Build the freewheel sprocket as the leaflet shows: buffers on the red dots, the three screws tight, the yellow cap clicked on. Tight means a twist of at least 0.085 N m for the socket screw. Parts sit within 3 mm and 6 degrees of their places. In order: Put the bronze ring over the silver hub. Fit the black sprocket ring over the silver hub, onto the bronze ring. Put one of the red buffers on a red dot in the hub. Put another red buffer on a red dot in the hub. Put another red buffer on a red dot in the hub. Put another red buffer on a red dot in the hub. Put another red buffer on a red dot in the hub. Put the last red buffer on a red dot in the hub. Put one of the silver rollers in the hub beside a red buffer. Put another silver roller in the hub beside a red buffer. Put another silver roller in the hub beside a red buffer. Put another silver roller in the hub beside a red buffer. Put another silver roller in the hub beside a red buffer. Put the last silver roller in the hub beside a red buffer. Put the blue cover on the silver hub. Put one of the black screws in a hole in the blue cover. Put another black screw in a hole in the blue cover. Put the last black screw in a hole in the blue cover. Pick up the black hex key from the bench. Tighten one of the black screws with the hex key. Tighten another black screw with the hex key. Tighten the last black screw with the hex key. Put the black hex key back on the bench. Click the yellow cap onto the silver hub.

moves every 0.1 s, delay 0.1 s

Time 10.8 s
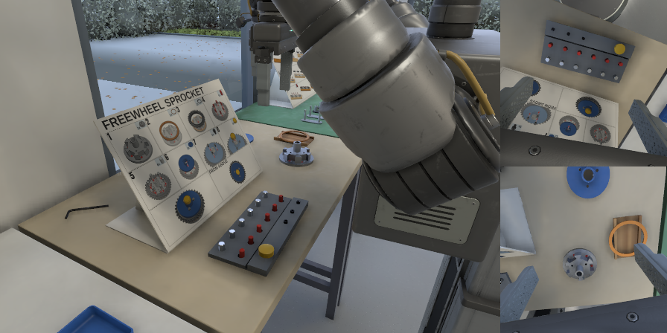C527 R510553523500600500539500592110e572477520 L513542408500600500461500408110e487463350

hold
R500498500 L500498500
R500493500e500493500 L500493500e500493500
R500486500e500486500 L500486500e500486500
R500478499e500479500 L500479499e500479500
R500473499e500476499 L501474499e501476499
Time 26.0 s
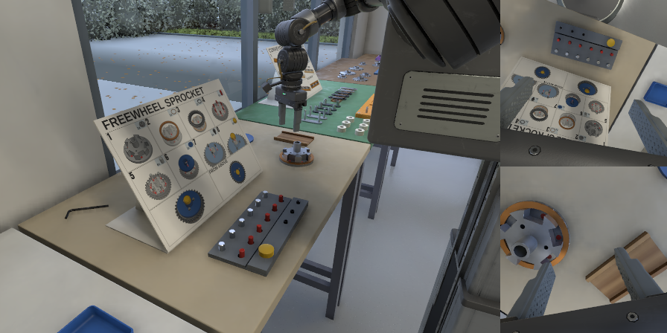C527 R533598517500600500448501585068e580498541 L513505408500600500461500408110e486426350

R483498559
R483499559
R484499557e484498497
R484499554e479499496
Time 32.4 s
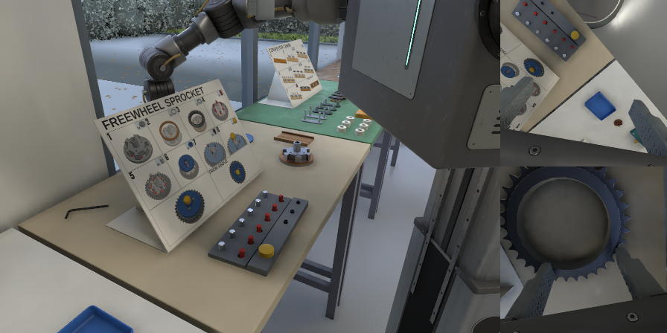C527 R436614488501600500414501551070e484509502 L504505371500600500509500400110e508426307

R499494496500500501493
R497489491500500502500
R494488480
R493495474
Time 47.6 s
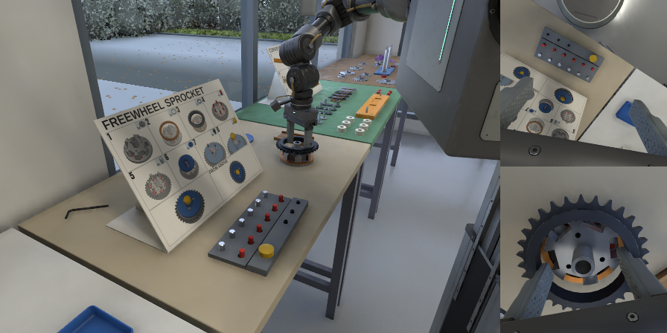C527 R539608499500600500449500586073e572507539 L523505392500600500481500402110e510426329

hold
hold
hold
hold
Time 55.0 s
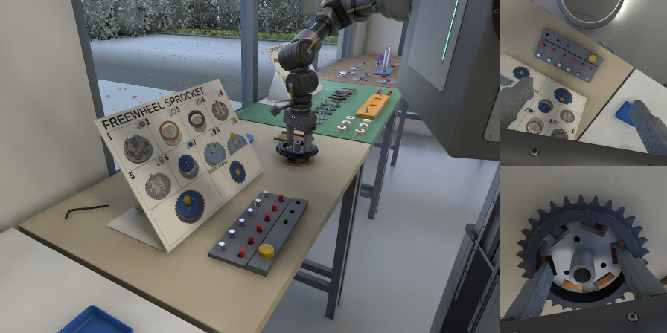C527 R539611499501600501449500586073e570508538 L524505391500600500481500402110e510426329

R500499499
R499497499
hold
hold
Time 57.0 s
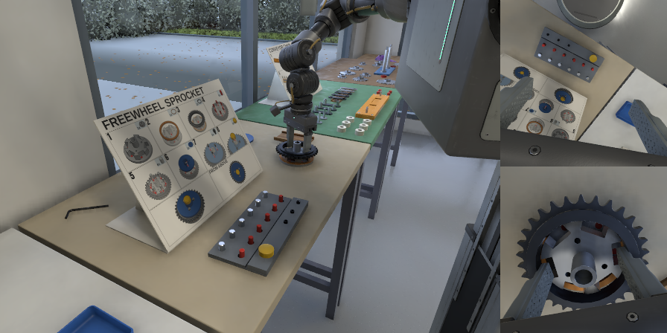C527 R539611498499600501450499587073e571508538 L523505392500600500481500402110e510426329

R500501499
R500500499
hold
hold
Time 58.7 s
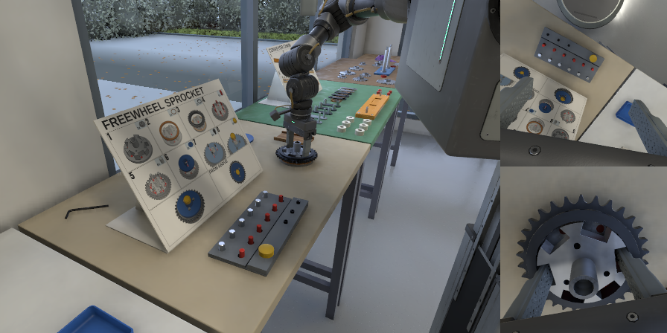C527 R539614498499600501450499587073e570510538 L523505392500600500481500402110e510426329

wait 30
R500498500500501500496
hold
R500498500500500500500
hold
hold
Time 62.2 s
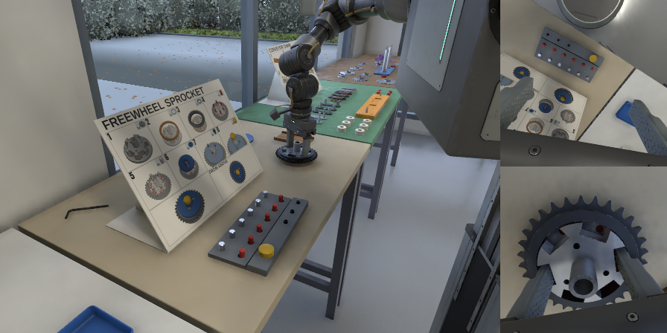C527 R538614498499600501451499587069e570510538 L523505392500600500481500402110e510426329

R499498499
R499493499
R499483499
R500474498
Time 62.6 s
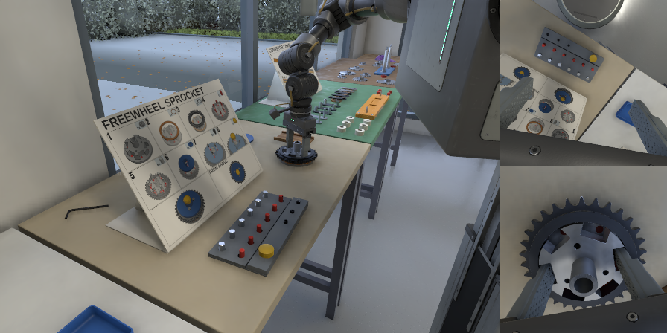C527 R538612498499600501450499587069e570509538 L523505392500600500481500402110e510426329

R498466493
R496464484500499500460
R491475468500499500460e467487490
R487490452500498499460e445497480
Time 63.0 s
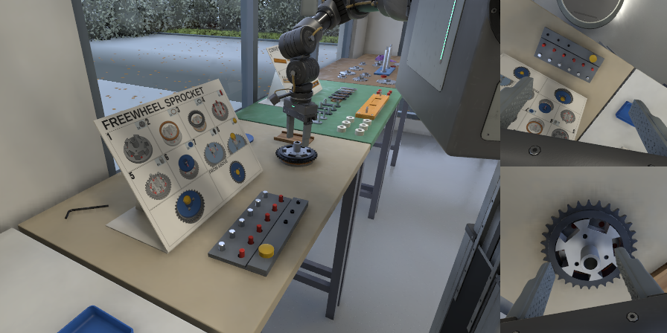C527 R537600495499600500450499587069e570504539 L524505392500600500481500402110e510426329

R484501443500497499460e432504470
R483503440500497499472
R484503440500497500500
R484503440500497500500
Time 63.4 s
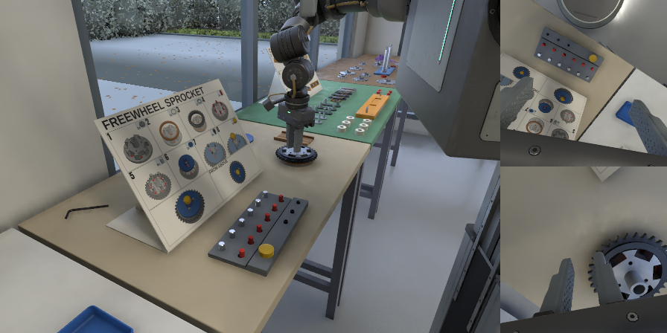C527 R531600474500600501447499585023e548504529 L523505392500600500481500402110e510426329

R485503440
R485503441499498500500e446501441
R484503440499497500500e449493439
R484503443500497500500
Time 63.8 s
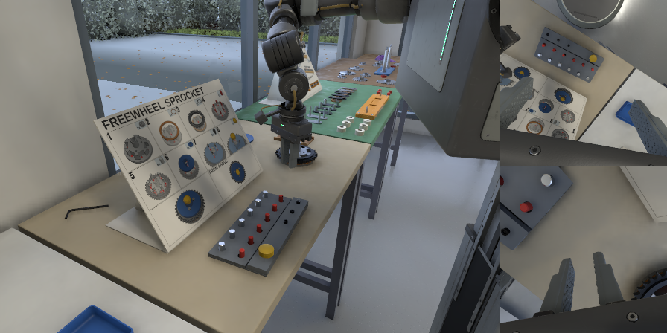C527 R527601454500600500445499584023e525508509 L524505392500600500481500402110e510426329

R486506450500497500500
R490512460
R494517476
R497518490
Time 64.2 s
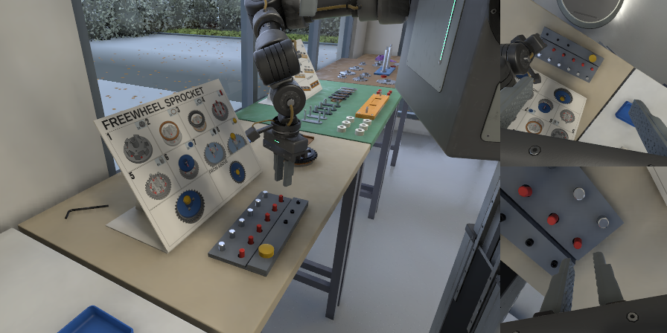C527 R521604433500600501442499581023e512508488 L523505391500600500481500402110e510426329

R500513499
hold
hold
hold
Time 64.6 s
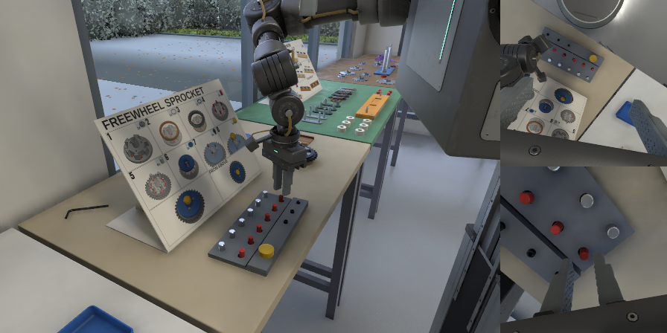C527 R521609432500600500442500581023e511513485 L523505392500600500481500402110e510426329

R500505500
R500510500
R500513501
R500511500
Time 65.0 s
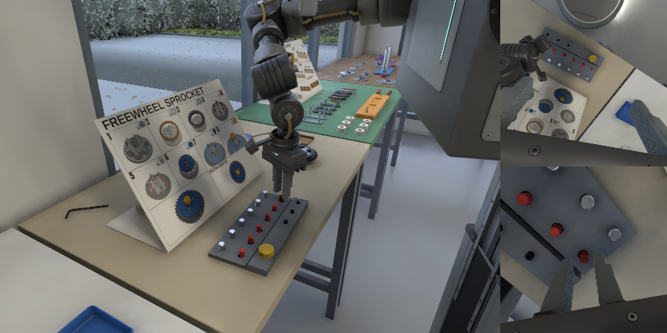C527 R521610432500600500442500581023e512514485 L524505391500600500481500402110e510426329

R500507500
hold
hold
R500499500500500500477
hold
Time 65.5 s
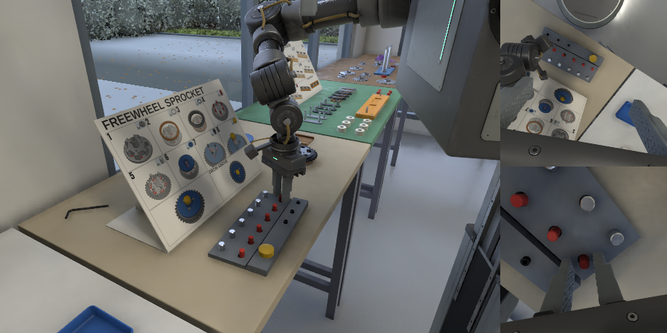C527 R520613432500600500442500581023e512517485 L523505391500600500481500402110e510426329

hold
hold
R500498500
R501488501
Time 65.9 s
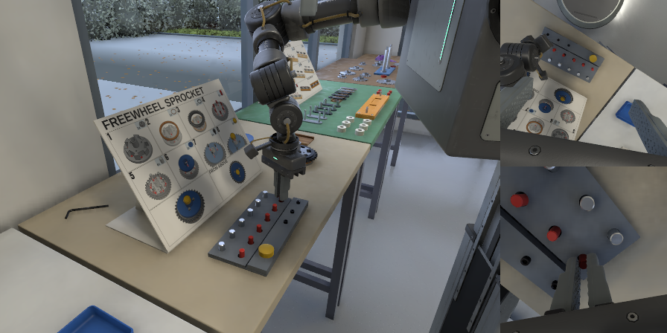C527 R520613432500600500442500581009e512517485 L523505392500600500481500402110e510426329

R501477505e498479505
R502473520e505474520
R505478537e516477538
R507486553e529483554
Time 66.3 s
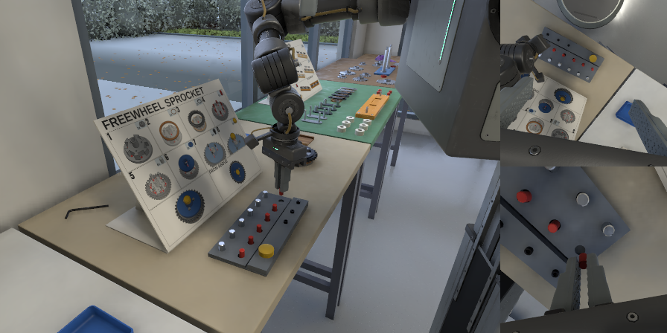C527 R521606434499600500442499581009e512511488 L523505391500600500481500402110e510426329

R508492561e539488560
R508496564e546490561
R509497564e552491559
R509497563e555491552
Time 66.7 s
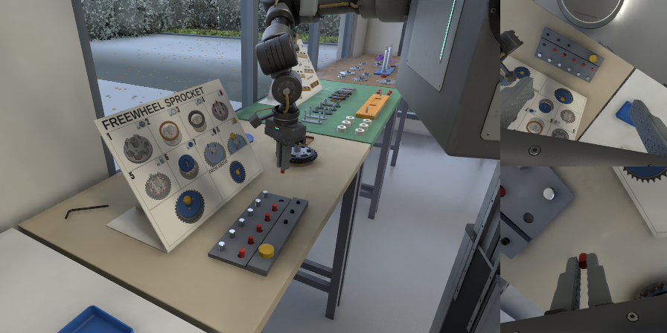C527 R523602456500600500442500581009e525505510 L523505392500600500481500402110e510426329

R508496563e557488547
R508496563
R508497562
R508499557
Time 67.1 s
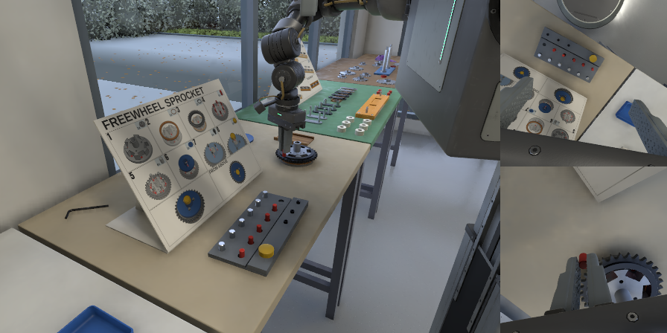C527 R526601480500600500442500581009e547501528 L523505391500600500481500402110e510426329

R506503549
R503510532
R501515515
R500513504
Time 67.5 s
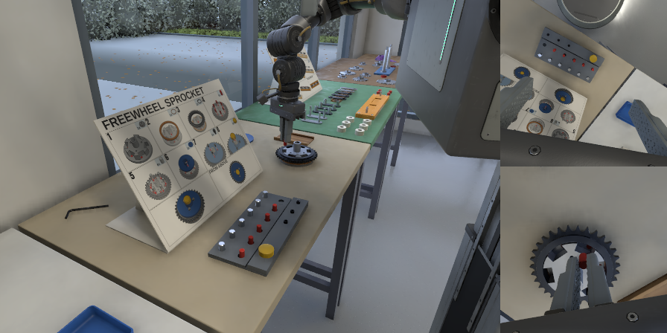C527 R528602499500600500442500581009e564501537 L524505392500600500481500402110e510426329

hold
R500501500
hold
hold
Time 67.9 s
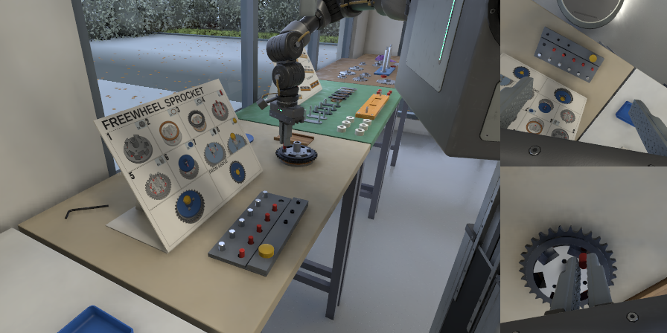C527 R528605500500600500442500581009e564503537 L523505391500600500481500402110e510426329

hold
R500505499
R500510499
R500513500
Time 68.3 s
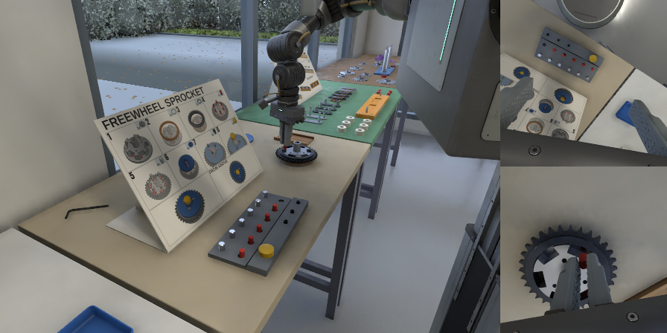C527 R528606500500600500442500581009e564503537 L524505392500600500481500402110e510426329

R500511501
R501508500
hold
hold
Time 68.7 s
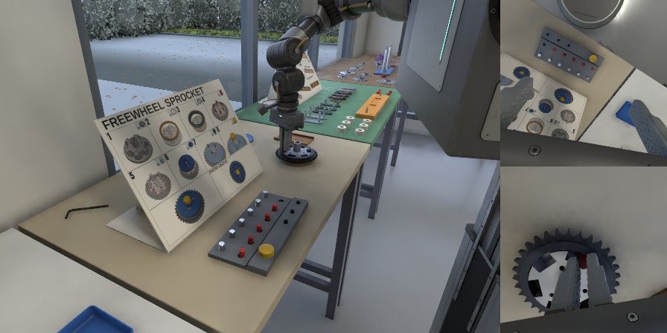C527 R528610500500600500442500581009e563505536 L523505392500600500481500402110e510426329

hold
R500499500500500500510
R500500500500500500508
hold
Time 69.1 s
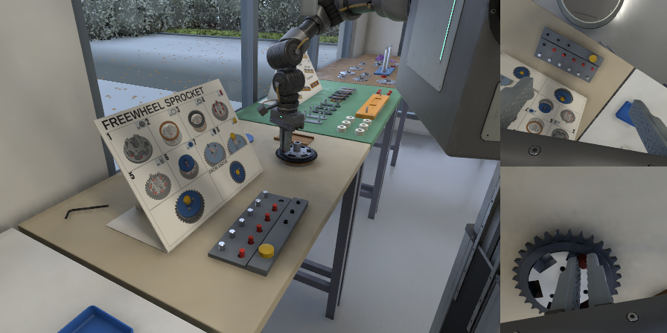C527 R529610500500600500442500581012e563505536 L523505392500600500481500402110e510426329

R500500500
R499495497
R499486493e496491499
R496483479500500500506e485490495
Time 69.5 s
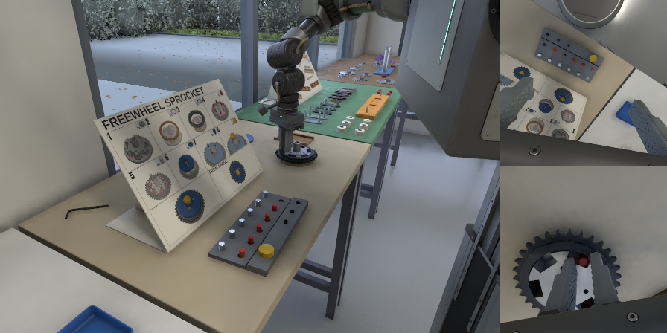C527 R529610500500600500442500581017e563505536 L523505392500600500481500402110e510426329

R493488462e469496487
R491495447e454503478
R490498441e448506472
R489498440e445505465
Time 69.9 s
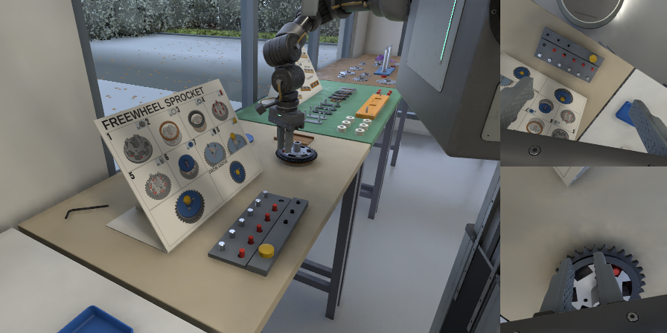C527 R527605488499600500442500581023e553504532 L524505392500600500481500402110e510426329

R490498440
R491498441
R491498441
R490498441
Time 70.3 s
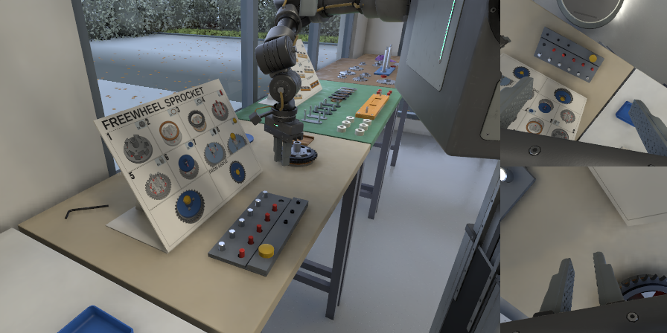C527 R523605465500600500442499581023e532506517 L523505392500600500481500402110e510426329

R490498440e457504446
R490498441e461501443
R490498441e466502441
R490499444e472502443
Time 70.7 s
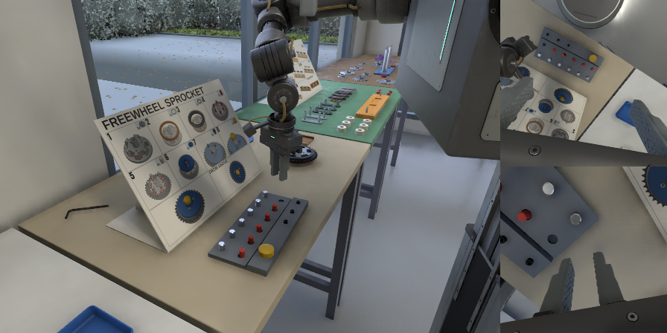C527 R519604440500600500442500582023e516508496 L523505392500600500481500402110e510426329

R492501450
R494506463
R497513479
R499514493
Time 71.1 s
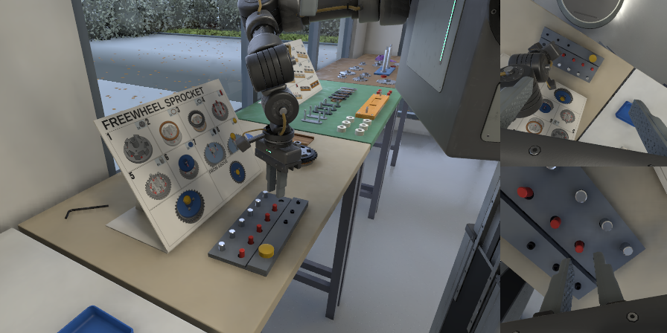C527 R516605422500600501442499582023e507509477 L523505391500600500481500402110e510426329

R500509499
hold
hold
hold
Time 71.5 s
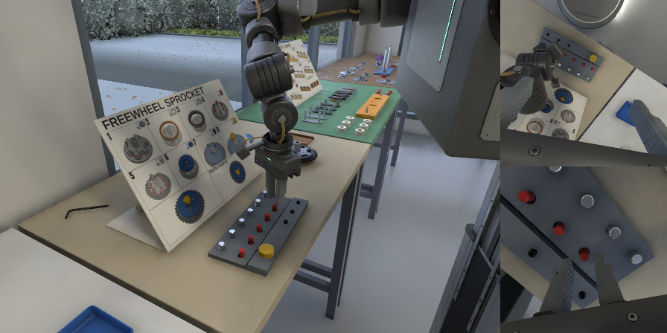C527 R516608421500600500442500581023e507513475 L523505392500600500481500402110e510426329

R500505500
R500510501
R500513502
R500511501
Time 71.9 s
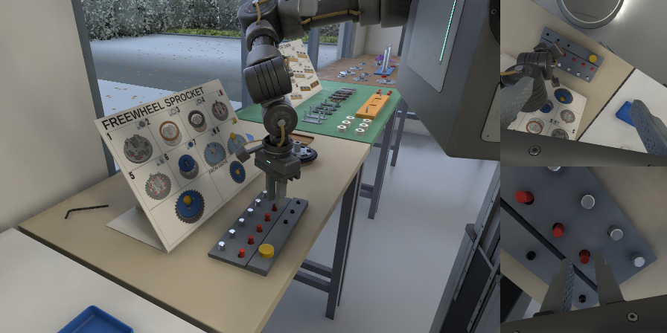C527 R516610421500600500442500582023e508514475 L524505391500600500481500402110e510426329

R500507500
hold
hold
R501500500500500500477
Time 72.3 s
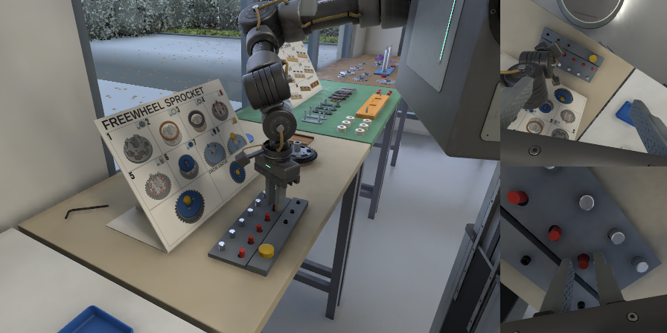C527 R516613422500600500442500582023e508517475 L523505392500600500481500402110e510426329

hold
hold
hold
hold
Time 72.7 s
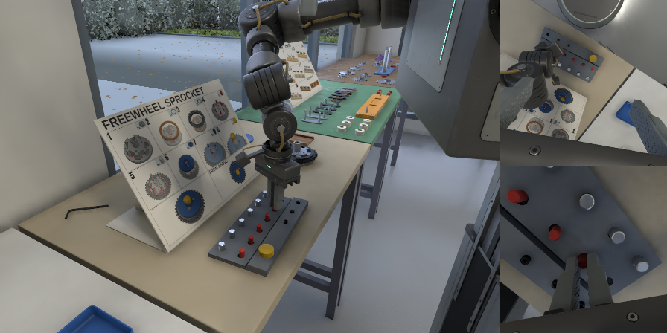C527 R516613422500600500442500582010e508517475 L523505392500600500481500402110e510426329

hold
R500498500
R500489500
R500479503
R503474515
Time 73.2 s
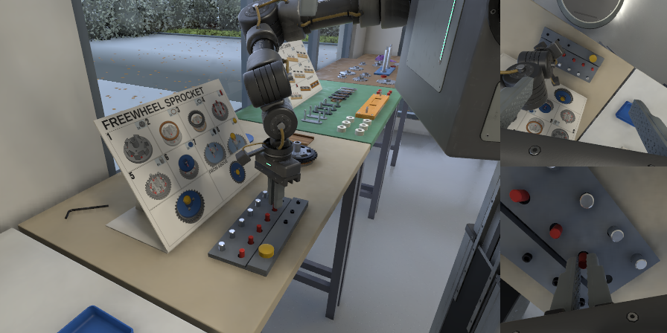C527 R516611422500600500442500581009e508516475 L523505392500600500481500402110e510426329

R508476530
R511484545e516483546
R513491553e523488551
R514497557e529491556
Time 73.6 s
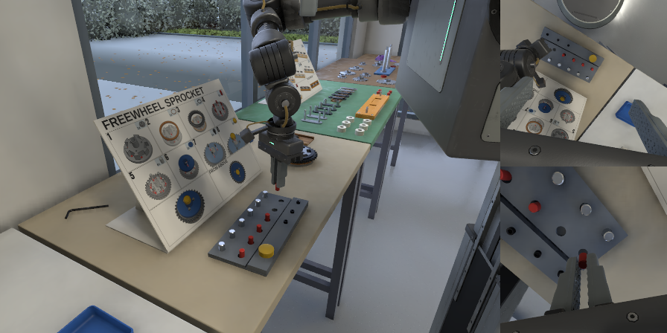C527 R519603433499600500442500581009e510509485 L523505391500600500481500402110e510426329

R514497557e534492555
R513497556e539492555
R514497556e544492554
R514497556
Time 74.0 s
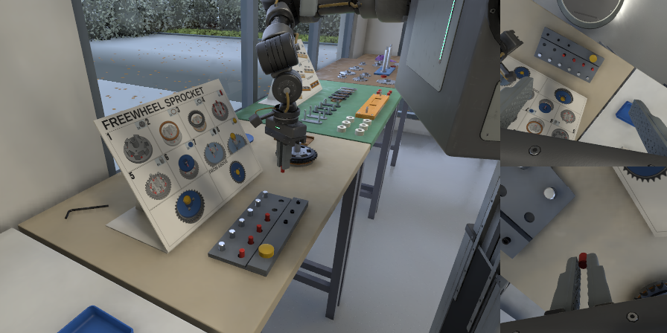C527 R524602455500600500442500581009e523505507 L523505392500600500481500402110e510426329

R514497556
R514497557
R513498555
R512501549
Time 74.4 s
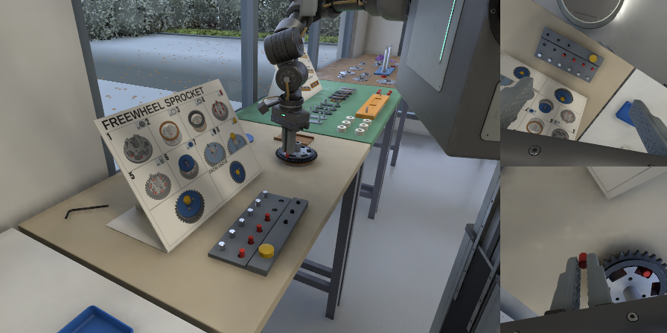C527 R529601477500600500442500581009e543503526 L523505392500600500481500402110e510426329

R509504541
R506511526
R502515512e508504504
R501512502
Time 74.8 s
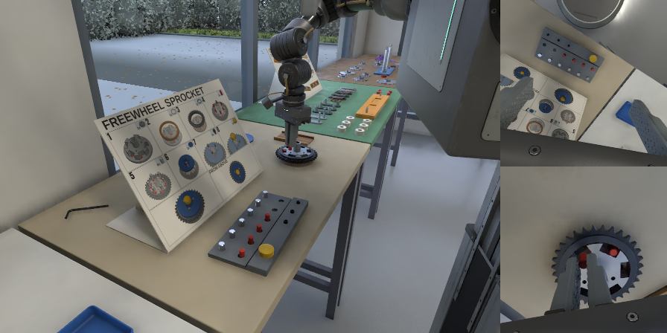C527 R532603490500600500442500581009e559503535 L524505392500600500481500402110e510426329

hold
hold
hold
hold
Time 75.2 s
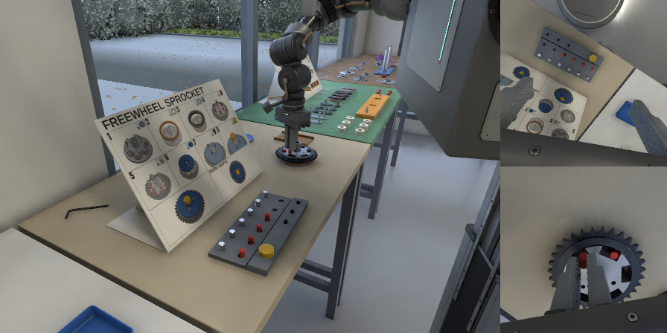C527 R532605491500600500442500581009e559503535 L523505391500600500481500402110e510426329

hold
R499505500
R500510501
R500513501
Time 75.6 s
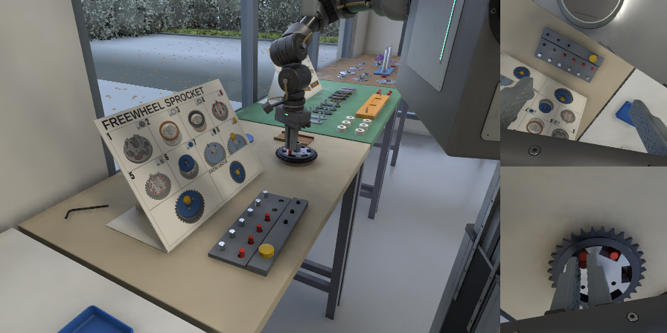C527 R532606491500600500442500581009e559504535 L524505392500600500481500402110e510426329

R501512500
R501508500
hold
R500500500
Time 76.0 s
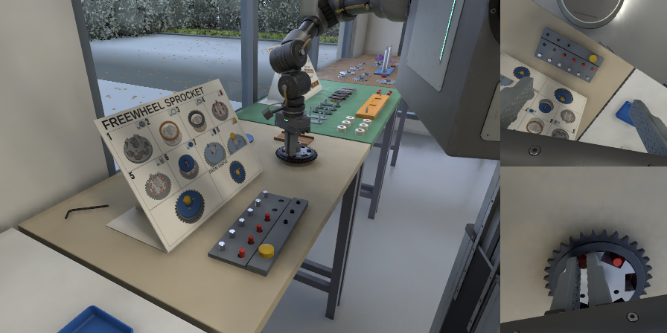C527 R532610491500600500442500581009e558506534 L524505392500600500481500402110e510426329

hold
hold
R500500500500500500510
R500500500500500500508
hold
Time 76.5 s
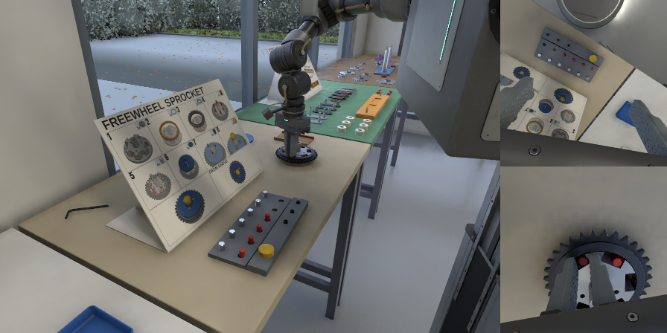C527 R532610491500600500442500581015e559506534 L523505392500600500481500402110e510426329

hold
R500493500
R500482500
R498473494
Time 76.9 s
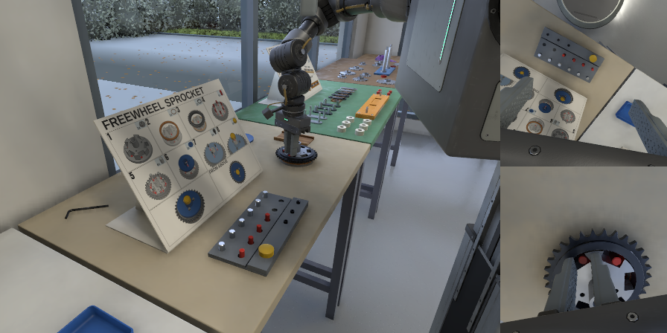C527 R532610491500600500442500581017e559506534 L523505392500600500481500402110e510426329

R496470484
R492476469500499500506
R488488455e453494476
R485499445500500499500
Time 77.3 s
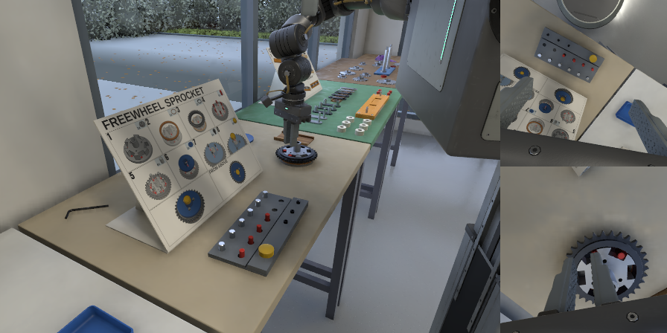C527 R530599484499600500442499581021e555501533 L524505392500600500481500402110e510426329

R483503442
R483504441
R484503441
R486503442e451505446
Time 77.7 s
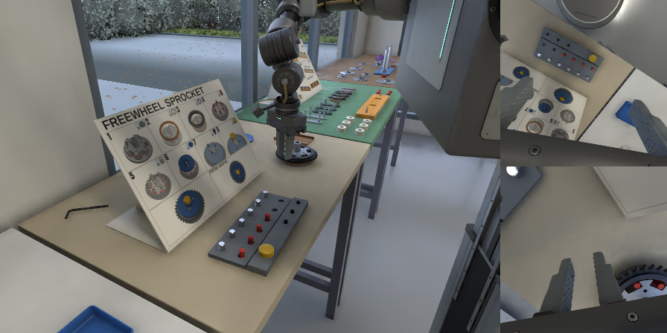C527 R525600465500600500442500581023e533503518 L523505391500600500481500402110e510426329

R485503442
R484503442
R484503441
R484503441
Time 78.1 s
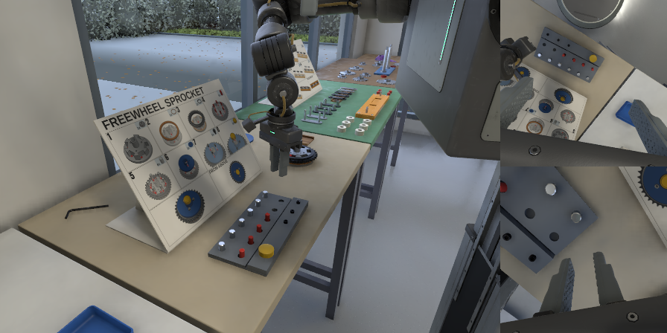C527 R518601440500600500442500581023e516505496 L524505392500600500481500402110e510426329

R485503442
R486504446e482506448
R488507453e487506454
R491511466e492507466
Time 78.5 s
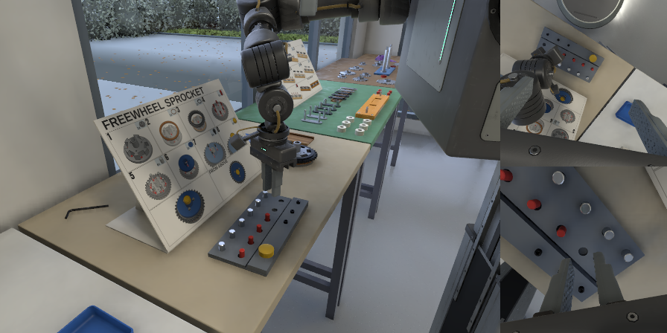C527 R513603418500600500442500581023e507508475 L523505391500600500481500402110e510426329

R495516481
R498515493
R499509500
hold
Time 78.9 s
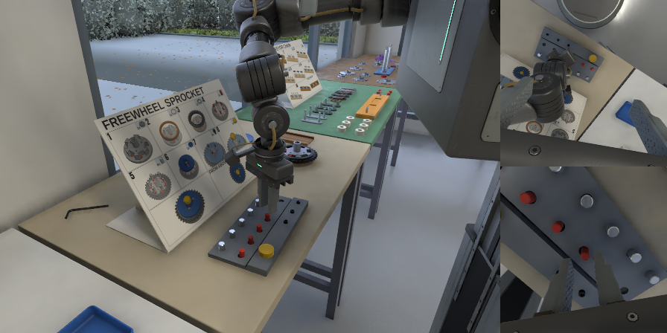C527 R511608411500600500442500581023e505512465 L523505391500600500481500402110e510426329

hold
hold
R501505500
R501510501
